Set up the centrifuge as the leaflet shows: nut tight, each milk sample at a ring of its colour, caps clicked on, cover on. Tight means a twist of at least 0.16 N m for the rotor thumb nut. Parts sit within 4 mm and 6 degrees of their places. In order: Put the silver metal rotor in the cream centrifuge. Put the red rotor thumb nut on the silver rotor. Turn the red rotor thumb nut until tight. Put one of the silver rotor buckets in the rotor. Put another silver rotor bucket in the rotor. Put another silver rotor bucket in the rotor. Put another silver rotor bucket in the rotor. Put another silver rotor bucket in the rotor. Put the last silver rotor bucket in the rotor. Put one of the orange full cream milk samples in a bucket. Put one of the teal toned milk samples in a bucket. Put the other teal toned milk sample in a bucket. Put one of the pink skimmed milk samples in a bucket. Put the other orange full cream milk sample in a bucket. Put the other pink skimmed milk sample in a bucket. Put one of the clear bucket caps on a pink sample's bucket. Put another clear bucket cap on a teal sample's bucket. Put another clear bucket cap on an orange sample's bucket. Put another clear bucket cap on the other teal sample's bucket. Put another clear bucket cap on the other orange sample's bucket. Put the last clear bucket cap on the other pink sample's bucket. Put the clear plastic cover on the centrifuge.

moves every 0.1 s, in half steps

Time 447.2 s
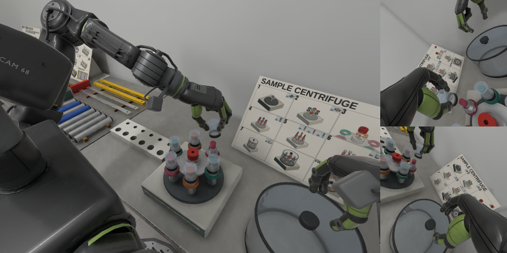C539 R558578289500600500512500599049t515515624i523579626m506579625r490540566l479539560e540573207 L515579347527596509404526508022t515475624i524441625m507436625r490457556l478459551e417521387

L491516485498502500500
L496516494
hold
L498502500
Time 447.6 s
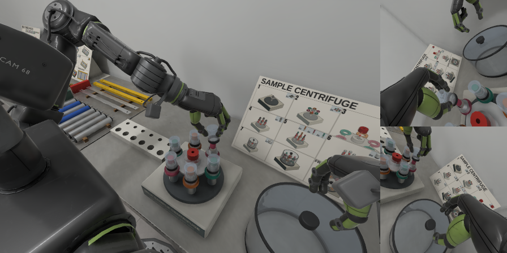C539 R558578290500600500512500599049t515515624i523579626m506579625r490540566l479539560e540573207 L515583345527596508404526508022t515475624i524441625m507436625r490457556l478459551e418522387

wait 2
L498500500502500502500
L498502500
L498502498502500504500
L498504500502500504500
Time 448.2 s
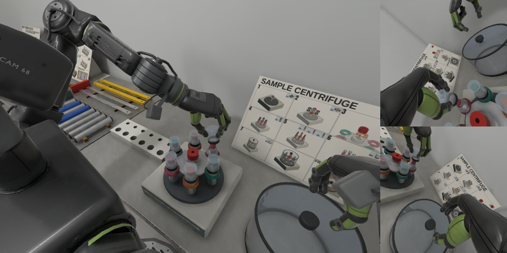C539 R558578289500600500512500599049t515515624i523579626m506579625r490540566l479539560e540573207 L515583345526596509404525509022t515475624i524441625m507436625r490457556l478459551e419521386

L498510500502500502500
L498514500
L496516500
L496516502
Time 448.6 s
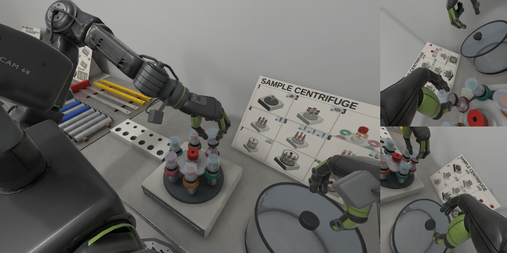C539 R558578289500600500512500599049t515515624i523579626m506579625r490540566l479539560e540573207 L514586345524597510403523509022t515475624i524441625m507436625r490457556l478459551e421522387

L496514502e506500498
L498512502
L498510500
L498508500
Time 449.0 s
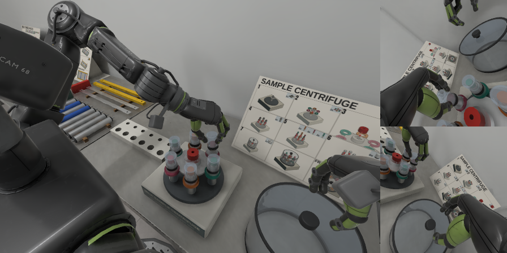C539 R558578289500600500512500599049t515515624i523579626m506579625r490540566l479539560e540573207 L514589345524597510403523509022t515475624i524441625m507436625r490457556l478459551e422523387

hold
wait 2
L496498500
L494500500
hold
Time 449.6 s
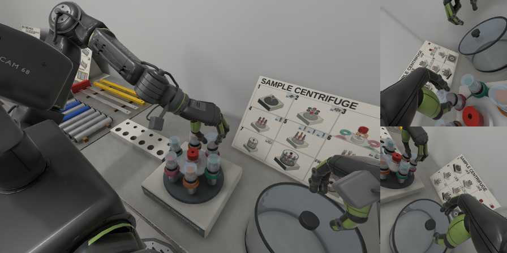C539 R558578289500600500512500599049t515515624i523579626m506579625r490540566l479539560e540573207 L514590345524597510403523509022t515475624i524441625m507436625r490457556l478459551e422523387

L498500500
L500500500
L500502498
L500502498502500502500
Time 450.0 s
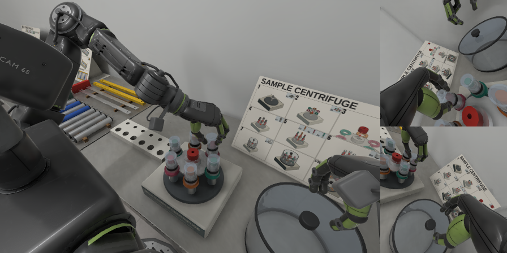C539 R558578289500600500512500599049t515515624i523579626m506579625r490540566l479539560e540573207 L514590345524596510403523509022t515475624i524441625m507436625r490457556l478459551e422523387

L500502498
L500502498504500502500
L500502498504500504500
L500502498504500504500
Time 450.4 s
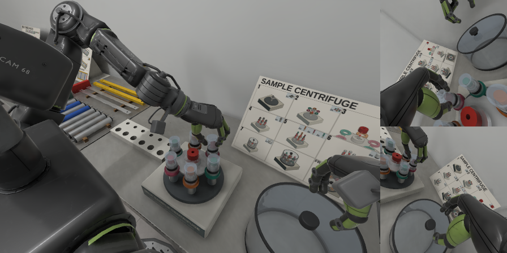C539 R558578289500600500512500599049t515515624i523579626m506579625r490540566l479539560e540573207 L515591344522597513403521510022t515475624i524441625m507436625r490457556l478459551e424522385

L500500500504500504500
L500500500506500506500
L502502498508500507500
L500502496506500506500
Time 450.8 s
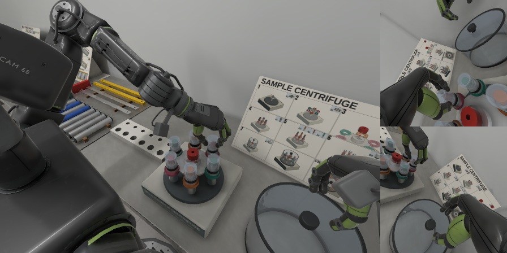C539 R558578290500600500512500599049t515515624i523579626m506579625r490540566l479539560e540573207 L515592344518597517402516511022t515475624i524441625m507436625r490457556l478459551e426521383

L500500496504500504500
L498498498504500504500t504468488i497513495
L498498500
hold
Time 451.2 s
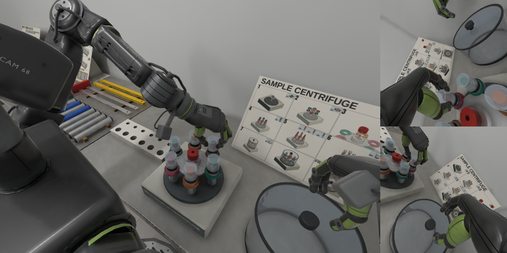C539 R558578289500600500512500599049t515515624i523579626m506579625r490540566l479539560e540573207 L515592343515597520401513511022t516475624i524441625m507436625r490457556l478459551e427520381

hold
L498504502
L498508502
L498508500
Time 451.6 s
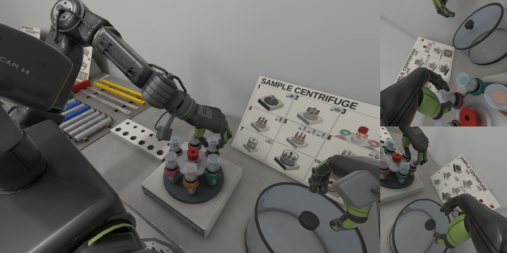C539 R558578289500600500512500599049t515515624i523579626m506579625r490540566l479539560e540573207 L515593344515597520401513511022t516475624i524441625m507436625r490457556l478459551e428520381

L498506500
L498506500
L498508500
L498510500
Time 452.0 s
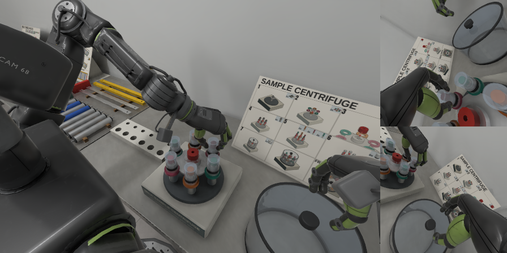C539 R558578289500600500512500599049t515515624i523579626m506579625r490540566l479539560e540573207 L515594344515597520401513511022t516475624i524441625m507436625r490457556l478459551e429521381

L498510500
L498512500
L498514500500500502500
hold
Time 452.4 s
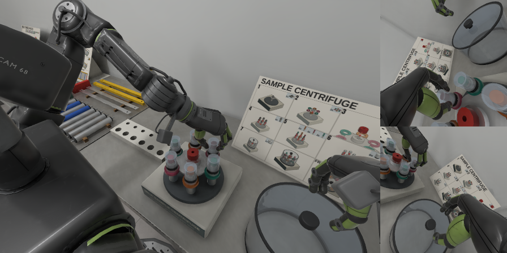C539 R558578289500600500512500599049t515515624i523579626m506579625r490540566l479539560e540573207 L515594343515597520401513511022t515475624i524441625m507435625r490457556l478459551e429521381

hold
hold
L496508502
L496504502
L496500502500500500500e500494494
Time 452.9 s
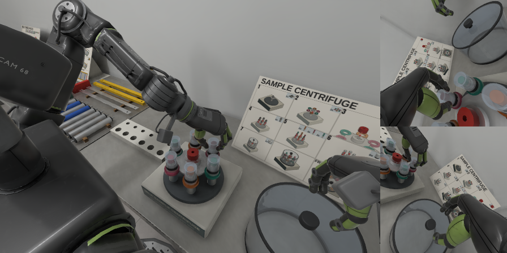C539 R558578289500600500512500599049t515515624i523579626m506579625r490540566l479539560e540573207 L515594343515597520401513511022t515474624i524441625m507435625r490457556l478459551e429521381

L496496500
L496494500
L498490502
L498490502
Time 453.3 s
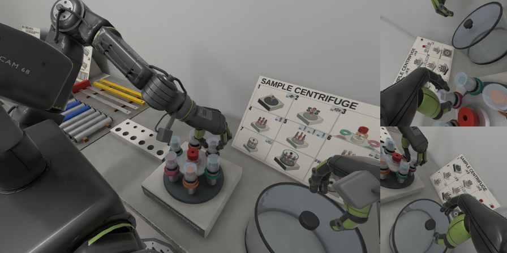C539 R558578289500600500512500599049t515515624i523579626m506579625r490540566l479539560e540573207 L515593343515597521401513511022t516475624i524440625m506435625r490457556l478459551e428520381

hold
hold
hold
L498500500
L498504500
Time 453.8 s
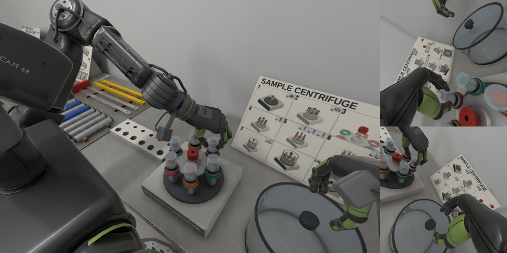C539 R558578289500600500512500599049t515515624i523579626m506579625r490540566l479539560e540573207 L515593343515597521401513511022t516475624i524440625m506435625r490457556l478459551e428520381

L498506500
L498506500
hold
Lt502469488
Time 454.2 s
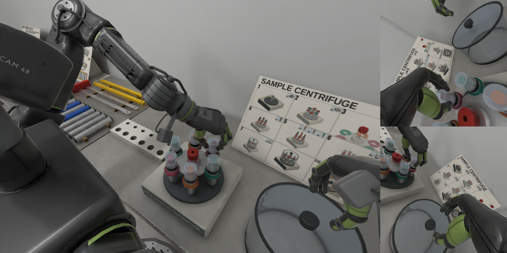C539 R558578290500600500512500599049t515515624i523579626m506579625r490540566l479539560e540573207 L515594343515597521401513511022t516475624i524440625m506435625r490457556l478459551e429520381

hold
hold
Lt501484496i498507498m500509497
Lt501500500i500501500m500501500
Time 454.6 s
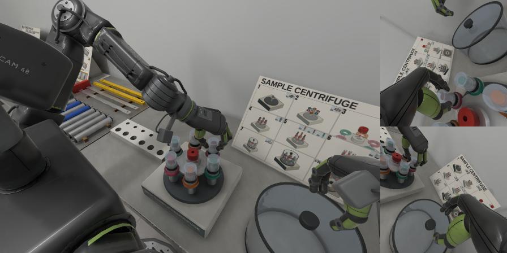C539 R558578289500600500512500599049t515515624i523579626m506579625r490540566l479539560e540573207 L515594343515597521401513511022t515475624i524440625m507435625r490457556l478459551e429520381

Lt500502500i500498500m500498500
L496502500t500504500i500496500m500496500
Lt500508500i500488500m500490500r500501502l500501501
Lt500512500i500484499m500485499r500503503l500502505
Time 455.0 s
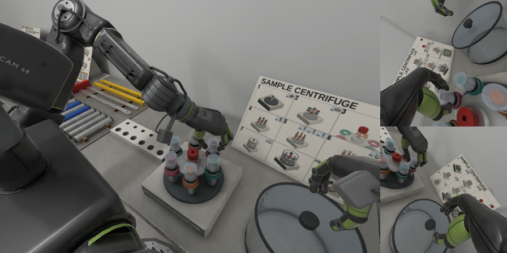C539 R558578289500600500512500599049t515515624i523579626m506579625r490540566l479539560e540573207 L515595343515597521401513511032t515479624i524435625m507430626r490457556l478459551e429520381

Lt500507500i500485499m500490499r500502506l500501504
Lt500502500i500492500m500496500r500501504l500501503
Lm500501500r500500503l501501504
Lr500500502l501501504
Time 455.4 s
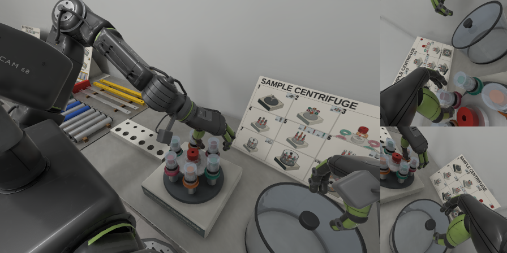C539 R558578289500600500512500599049t515515624i523579626m506579625r490540566l479539560e540573207 L515595343515597521401513511051t515486624i524421625m507420625r490460561l478460555e429520381

Lr500500502l501500504
Lr500500502l500500502
L498492500r500500502
L498482500r500500502
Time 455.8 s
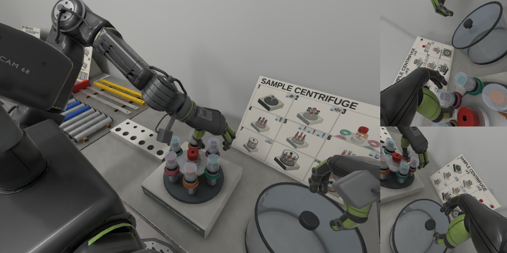C539 R558578290500600500512500599049t515515624i523579626m506579625r490540566l479539560e540573207 L515594343515597521401513511050t515485624i524421625m507421625r490460564l479461559e429520381

L498470500r500500502
L496460500
L494450502
L491444509498500500500e472486498
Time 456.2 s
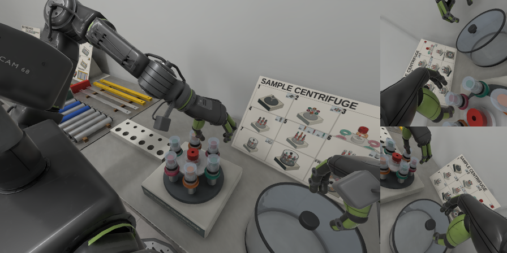C539 R558578289500600500512500599049t515515624i523579626m506579625r490540566l479539560e540573207 L515585344515597520401513511050t515485624i524421625m507421625r490460566l479461559e425518380

L480452527496500502500
L465472550494500504500
L452488569492500504500
L443492582492500506500e427532551
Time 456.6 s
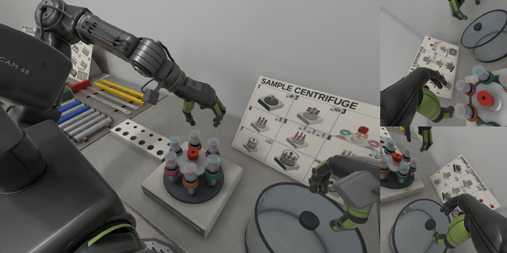C539 R558578289500600500512500599049t515515624i523579626m506579625r490540566l479539560e540573207 L507580355512598516401511510050t515485624i524421625m507421625r490460566l479461559e414520387

L441494584492500506500
L441494582490500507500
L441494582490500507500
L441494584493500508500e432544528
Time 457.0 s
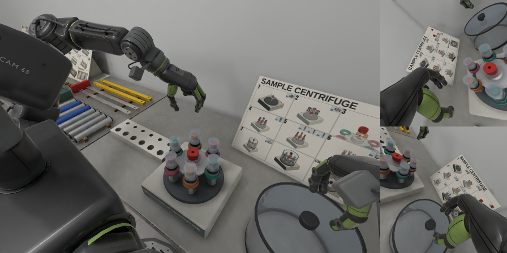C539 R558578290500600500512500599049t515515624i523579626m506579625r490540566l479539560e540573207 L494578372508599509401507510050t515485624i524421625m507421625r490460566l479461559e397530397

L443496582493500508500
L443496578492500506500
L446496572492500506500e449536513
L454496565492500506500
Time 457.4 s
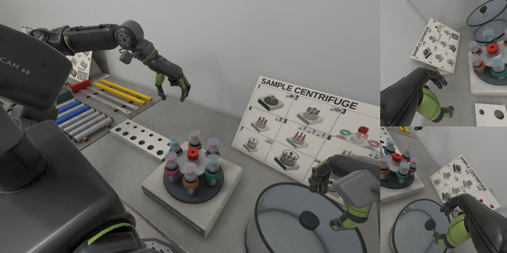C539 R558578290500600500512500599049t515515624i523579626m506579625r490540566l479539560e540574207 L483578388503600503400502510050t515485624i524421625m507421625r490460566l479461559e385539401

L461498553494500504500
L469498542496498504500
L476498532496498502500
L483496523498500502500
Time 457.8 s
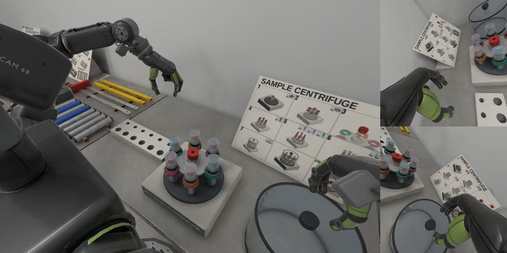C539 R558578290500600500512500599049t515515624i523579626m506579625r490540566l479539560e540573207 L477578397501600500400501509050t515485624i524421625m507421625r490460566l479461559e379544402

L489496515
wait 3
L498500500
hold
L498500500
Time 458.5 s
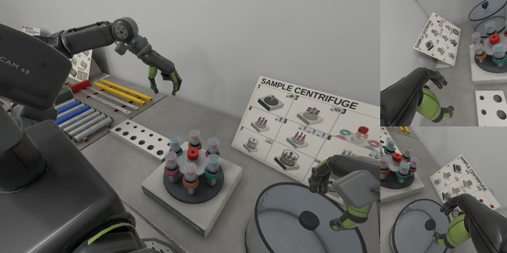C539 R558578290500600500512500599049t515515624i523579626m506579625r490540566l479539560e540573207 L476578398500600500400500509050t515485624i524421625m507421625r490460566l479461559e378544403

L498500500
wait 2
R498506502
R498516504
R498528506
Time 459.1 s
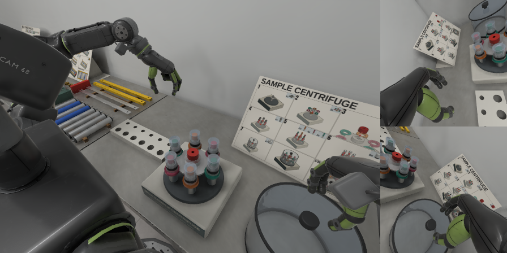C539 R558580290500600500512500599049t515515624i523579626m506579625r490540566l479539560e540574207 L476578398500600500400500509050t515485624i524421625m507421625r490460566l479461559e378545403

R499536508
R499540510
R499544510
R497542508
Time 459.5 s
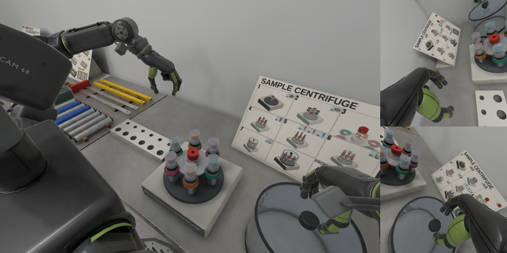C539 R558587292500600500512500599049t515515624i523579626m506579625r490540566l479539560e538576205 L476578398500600500400500509050t515485624i524421625m507421625r490460566l479461559e378545403

R498536504
R498528502
R498522502
R498518502
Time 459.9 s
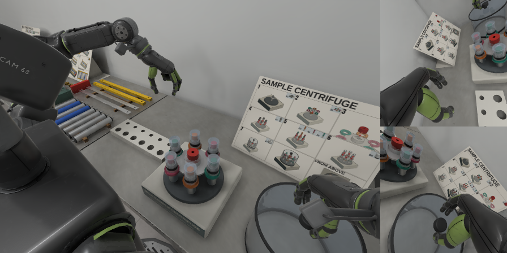C539 R558596293500600500512500599049t515515624i523579626m506579625r490540566l479539560e537577203 L476578398500600500400500509050t515485624i524421625m507421625r490460566l479461559e378545403

R498514500
R498508498
hold
hold
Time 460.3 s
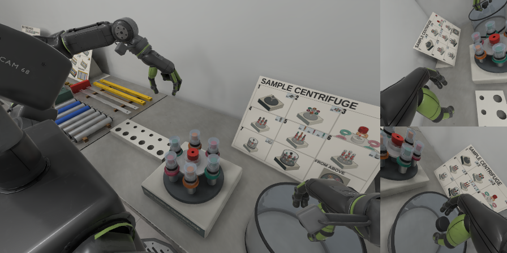C539 R558598293500600500512500599049t515515624i523579626m506579625r490540566l479539560e536577202 L476578398500600500400500509050t515485624i524421625m507421625r490460566l479461559e378545403

hold
hold
hold
R500498502
R502498502
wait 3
Rt500505500i500495500m500495500
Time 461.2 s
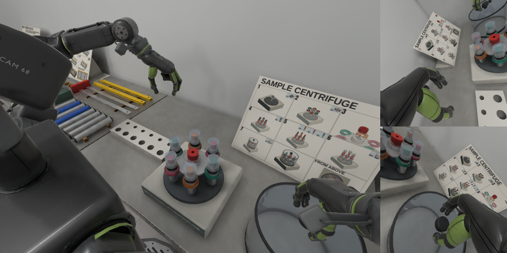C539 R559598293500600500512500599049t515515624i523579626m506579625r490540566l479539560e536577202 L476578398500600500400500509050t515485624i524421625m507421625r490460566l479461559e378545403

hold
Rt500505500i500494500m500495500
Rt500504500i500494500m500495500
Rt500504500i500494500m500495500
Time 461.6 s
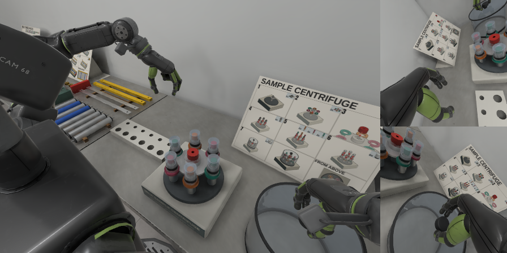C539 R559598293500600500512500599038t515520625i523572626m506573625r490540566l479539560e536577202 L476578398500600500400500509050t515485624i524421625m507421625r490460566l479461559e378545403

Rt500504500i500494500m500495500
Rt500499500i500494500m500495500
Ri500494500m500495500
Ri500494500m500495500
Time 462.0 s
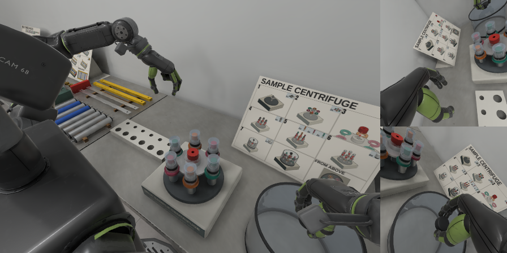C539 R559598293500600500512500599031t515520625i523565626m506566625r490540566l479539560e536577202 L476578398500600500400500509050t515485624i524421625m507421625r490460566l479461559e378545403

Ri500494500m500495500
Rt500502500i500498500m500499500
Rt501514497i499494497m500495497r500500499l500500499
Rt502527493i498489495m500490495r500500497l500500497
Rt503535488i498484493m499485493l501500497
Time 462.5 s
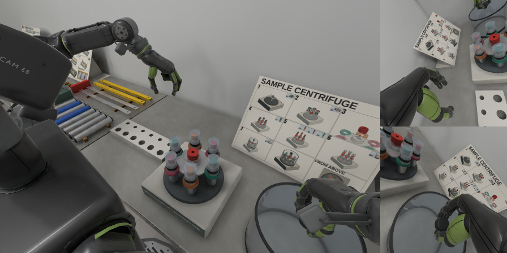C539 R559598293500600500512500599027t515521624i524561625m506564625r490540566l479539559e536577202 L476578398500600500400500509050t515485624i524421625m507421625r490460566l479461559e378545403

Rt503533489r500500497
R498494500i497484494m499484493r500500497l501501498
R498488500l501500498
R500482500r500500497l500500498
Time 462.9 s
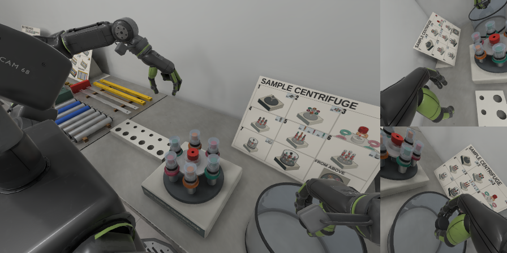C539 R559598293500600500512500599024t515523624i524561625m505563625r490540561l479540556e536577202 L476578398500600500400500509050t515485624i524421625m507421625r490460566l479461559e378545403

R500478502i497484494r500500497l500500498
R498476502
R498474500r500501497l500501498
R498476498
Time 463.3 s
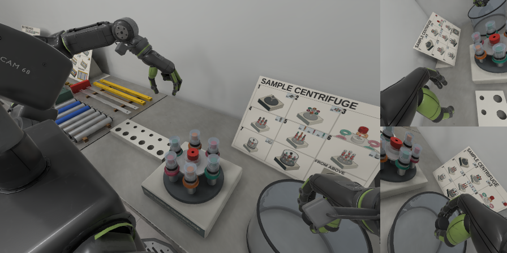C539 R559594293500600500512500599024t515523624i523561625m505563625r490540559l479540553e537576203 L476578398500600500400500509050t515485624i524421625m507421625r490460566l479461559e378545403

R496480500
R496486500r499501499l500501499
hold
hold
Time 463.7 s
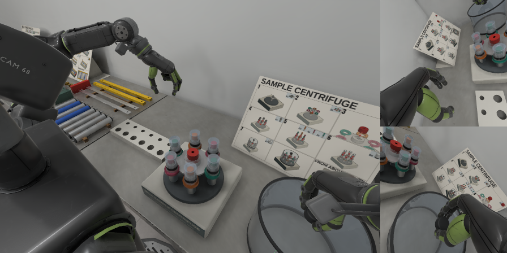C539 R559592293500600500512500599024t515523624i523561625m505563625r490542557l478541552e538576204 L476578398500600500400500509050t515485624i524421625m507421625r490460566l479461559e378545403

Rr500501499l500501499
hold
R496490500
R496482500
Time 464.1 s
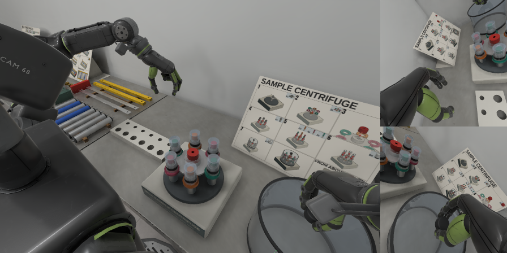C539 R559592293500600500512500599024t515523624i523561625m505563625r490542556l478542551e538576204 L476578398500600500400500509050t515485624i524421625m507421625r490460566l479461559e378545403

R496472502500498500500
R498464502
R498458500
R498452500500498500500
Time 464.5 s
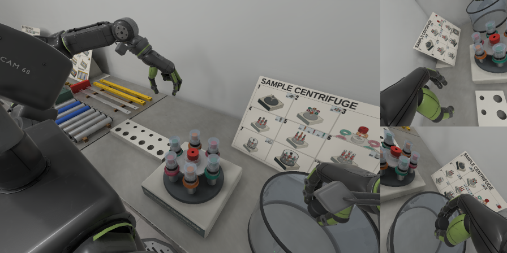C539 R559586293499600500511500599024t515523624i523561625m505563625r490542556l478542551e540574206 L476578398500600500400500509050t515485624i524421625m507421625r490460566l479461559e378545403

R498446498500496498500
R496440498t502532489r500501500
R496434498500496500500
R496428500
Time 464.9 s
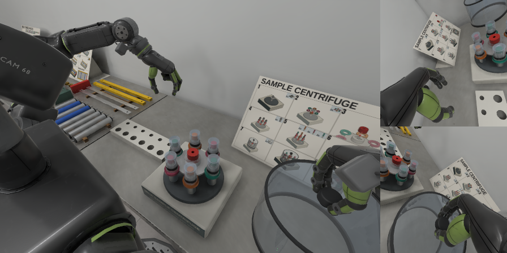C539 R559574292500600501508499600024t515523624i523561625m505563625r490543556l478542551e543571211 L476578398500600500400500509050t515485624i524421625m507421625r490460566l479461559e378545403

R496424502498496500500
R492420504498496500500e518460535
R485420509500494500500
R475424514500494498500
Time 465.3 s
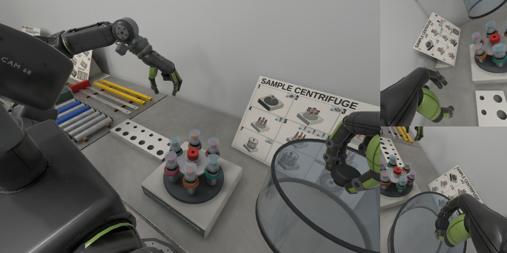C539 R558558293499600500505500600024t515523624i523561625m505563625r490543556l478542551e547563218 L476578398500600500400500509050t515485624i524421625m507421625r490460566l479461559e378545403

R461436524500494498500
R448450533500492500500
R440464540500492500500
R437478546500494500500
